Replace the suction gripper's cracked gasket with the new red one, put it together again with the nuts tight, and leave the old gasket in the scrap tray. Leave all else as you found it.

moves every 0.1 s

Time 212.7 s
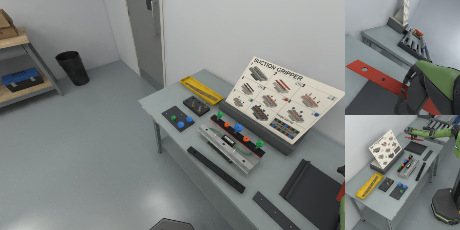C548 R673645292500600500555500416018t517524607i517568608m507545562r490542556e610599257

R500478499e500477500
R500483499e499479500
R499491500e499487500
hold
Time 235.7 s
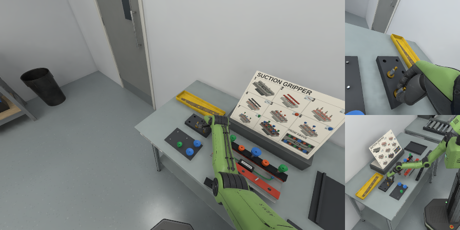C548 R552675377500600500504500600008t515533625i524556626m506556626r490540566e546621280

Rt500506498m500497498r500500499
Rt500510498i499499499m500496498r500500497
R500500500t500509498i499498499
Ri499497499m500496498r500500497
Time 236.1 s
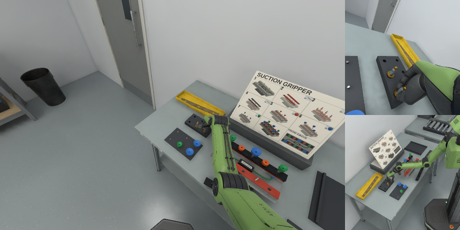C548 R552675376500600500504500600006t515535625i523557625m506556625r490540563e546621280

Rr500500497
Rr500500497
Rr500500497
R500497500
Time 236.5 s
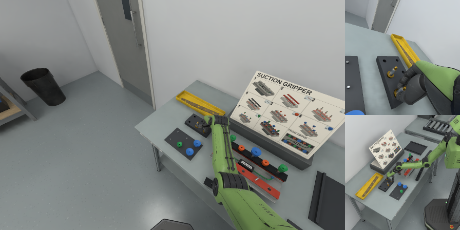C548 R552675376500600500504500600006t515535625i523557625m507556625r490540560e546621280

R500491500r500501498
R500484500
R500478500500499500500
R500474493r500501499
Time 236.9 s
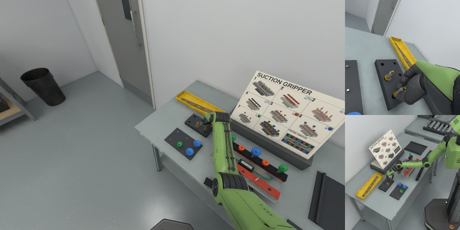C548 R552668376500600500504500600006t515535625i523557625m507556625r490541558e545621279

R502471483500500500500
R504471470500501500500
R505474458500502500500
R506477449499503500500
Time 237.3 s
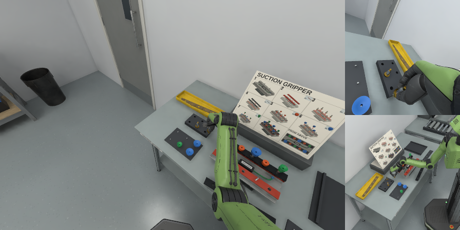C548 R553657363500600501506499600006t515535625i523557625m507556625r490542558e545627271

R507479446499504500500
R508480446499505500500
R508481446499506500500
R513483448499508500500
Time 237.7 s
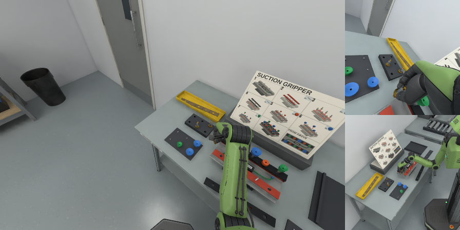C548 R556648341500600501513499599006t515535625i523557625m507556625r490542558e545634255

R520487451499512500500
R528492456499516500500
R533497462499518500500
R535499466500520500500
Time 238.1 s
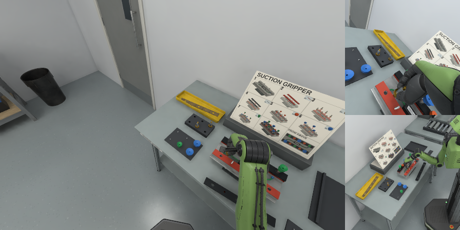C548 R568645323500600500535500594006t515535625i523557625m507556625r490542558e555637240

R535500469500520500500
R533500471499520500500
R532500472499520500500
R531500473500519500500
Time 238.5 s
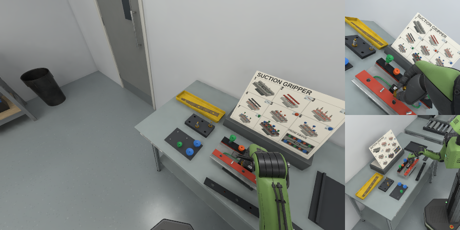C548 R581645311500600500560500580006t515535625i523557625m507556625r490542558e570634229

R529500474500519499500
R527499476499519500500
R526499477499520500500
R524499479500520500500
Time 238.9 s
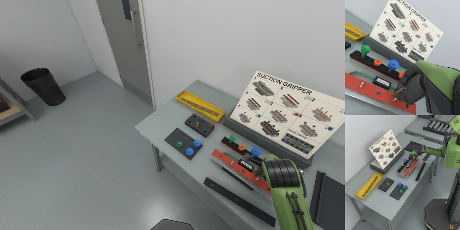C548 R592645301500600500580500561006t515535625i523557625m507556625r490542558e582629220

R523500480500519500500
R521500481499519500500
R520501483499519500500
R518504485500518500500
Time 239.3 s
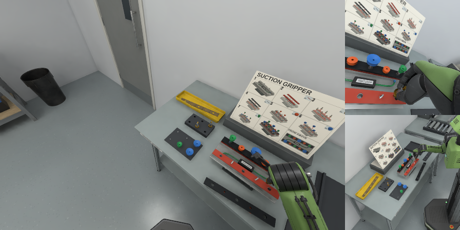C548 R600646294500600500593500537006t515535625i523557625m507556625r490542558e590624217

R516510486500516500500
R512515488
R506518494500499500500
R502515498500494500500
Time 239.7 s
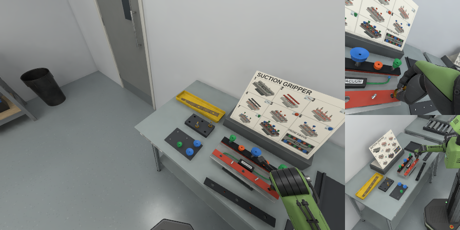C548 R604652291500600500596500529006t515535625i523557625m507556625r490542558e592622212

R500507500
hold
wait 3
R500500500
R500502500500499500500
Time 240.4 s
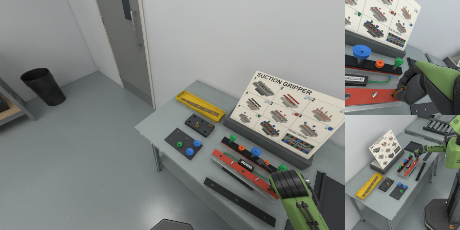C548 R604653291500600500595500531006t515535625i523557625m507556625r490542558e592621210

R500503500
R499503500500498500500
R499504500500498500500
R499505500500498500500
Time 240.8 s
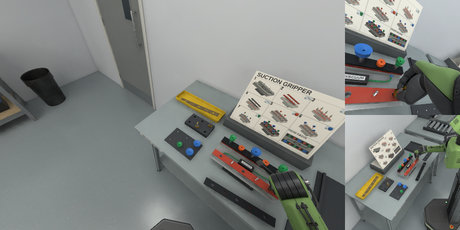C548 R604655291500600500594500533006t515535625i523557625m507556625r490542558e592621210

R500505500500497500500
R500507500500496500500
R500508500499497500500
R500508500500497500500
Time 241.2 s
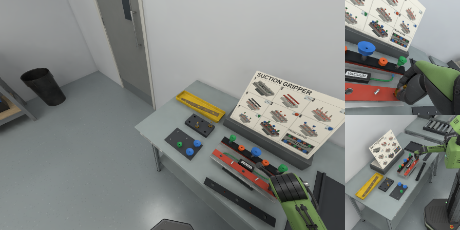C548 R604656291500600500593500538006t515535624i523557625m506555624r490542558e592621209

R500500500500500500500t502507498i500496499m500498501
hold
R500500501
hold
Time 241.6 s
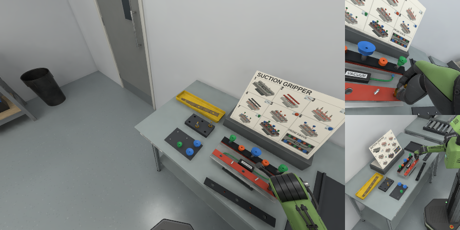C548 R604656291501600500593499538005t516536624i524558626m507555626r490542558e592621208

R499500500
hold
R499499500500501500500t500504498m500499499
R500496501500504500500r500500501
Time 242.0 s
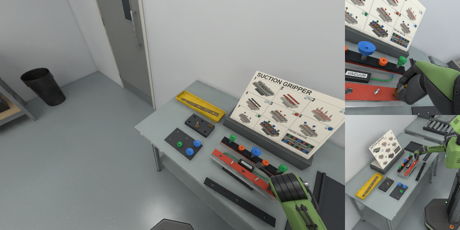C548 R604656291500600500593500537006t516535624i524558626m507555626r490542558e592621208

R500492501500506501500
R500493501t501506499
R500497500499502500500
hold
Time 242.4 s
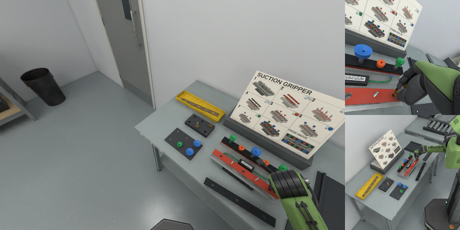C548 R604654291500600500595500532006t515535624i524557626m507555625r490542558e592622211

R500499500500500500500
hold
Rt501506498
hold
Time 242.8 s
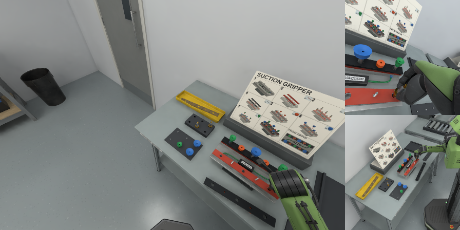C548 R604654291500600500595500532006t516535624i524557626m507555625r490542558e592622211

hold
R500501499i498495498
R500504499500499500500
R500505499t501507498r500500499
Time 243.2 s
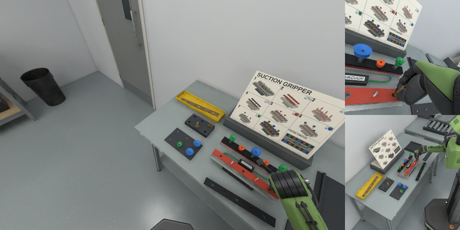C548 R604655291500600500595500532006t516535624i524557626m507555625r490542558e592621210

R500504499500499500500
R500504499500498500500
R500505500500497500500
R500505500500497500500
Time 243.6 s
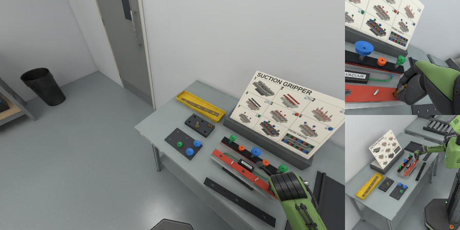C548 R604656290500600500594500535006t516535624i524557625m507554625r490542558e592621209

R499506500500497500500
R500500500500500500500
hold
hold
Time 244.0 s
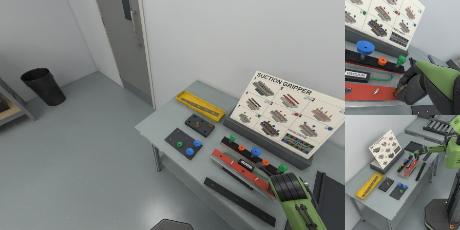C548 R604656291500600500593500536006t516535624i524557625m506555625r490542558e592621209

hold
hold
R500500500
R500499501500501500500
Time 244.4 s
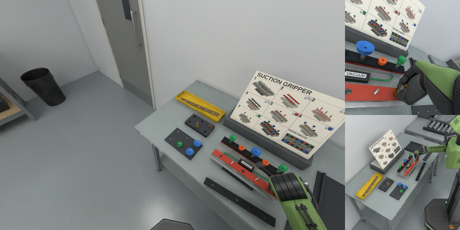C548 R604656291500600500593500536006t516535624i524557625m506554625r490542558e592621209

R500495501500503500500
R500492500500505500500
R499493499
hold
